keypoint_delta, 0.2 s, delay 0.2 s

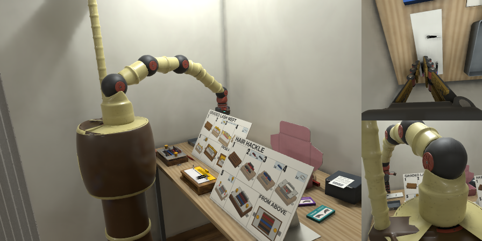R 250 611 1948, 0 100 0, -93 0 -36, 10. Base. Camera 662, -2 25 97, 100 9 0

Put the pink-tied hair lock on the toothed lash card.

R498487496490501496510501504 B500500500
